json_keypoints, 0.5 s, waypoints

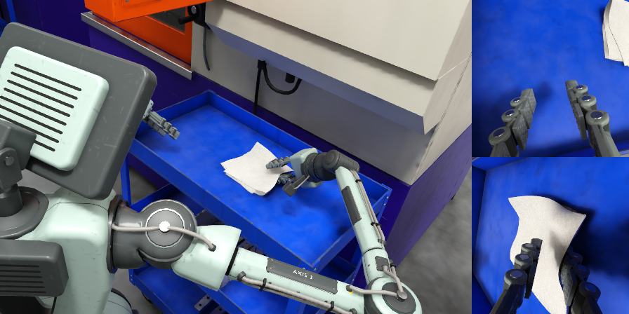R 498 -462 762, 67 40 -63, -45 -46 -77, 24. L 599 -169 800, 29 -58 -76, -68 -69 26, 40. Camera -370 -254 1450, 80 -9 -60, -4 -99 10
{"right": {"points": [417.6, -509.4, 837.5, 507.4, -451.7, 778.5, 487.6, -471.5, 745.2]}, "left": {"points": [564.3, -99.5, 891.8, 578.7, -189.5, 808.2, 619.5, -148.4, 792.4]}}

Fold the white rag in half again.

{"right": {"points": [376.9, -549.6, 847.0, 465.5, -492.3, 785.9, 445.5, -512.8, 753.1]}, "left": {"points": [564.3, -99.4, 891.8, 578.8, -189.4, 808.2, 619.5, -148.3, 792.5]}}
